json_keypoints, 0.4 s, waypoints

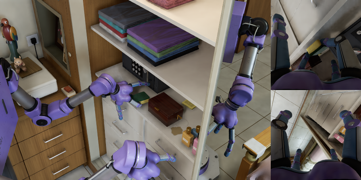R 678 -155 116, 28 35 -89, 88 27 38, 195, tips 0 -110 179, 109 0 179, 0 109 179, -109 0 179. L 668 403 31, 60 34 -73, -49 87 1, 49, tips 0 34 177, 129 0 171, 0 -35 177, -115 0 177. Camera 550 -927 1166, 7 78 -62, 100 -9 0
{"right": {"points": [645.1, -197.6, 223.5, 583.4, -184.9, 75.1, 773.5, -125.9, 157.5], "thumb": [0.0, -109.6, 178.9], "index": [109.4, -0.1, 179.0], "middle": [0.0, 109.4, 179.0], "ring": [-109.4, -0.1, 179.0]}, "left": {"points": [596.3, 363.0, 118.8, 650.9, 433.5, 31.4, 684.4, 373.1, 30.9], "thumb": [0.0, 34.0, 177.3], "index": [129.0, 0.0, 171.1], "middle": [0.0, -34.7, 177.0], "ring": [-115.0, 0.0, 176.8]}}

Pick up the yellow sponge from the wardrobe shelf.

{"right": {"points": [644.8, -196.8, 223.6, 583.3, -184.0, 75.1, 773.2, -124.9, 157.7]}, "left": {"points": [595.0, 360.5, 103.6, 650.3, 432.3, 17.4, 684.7, 370.2, 17.0], "thumb": [0.0, 39.0, 178.3], "index": [134.0, 0.0, 167.1], "middle": [0.0, -37.7, 178.0], "ring": [-128.0, 0.0, 170.8]}}
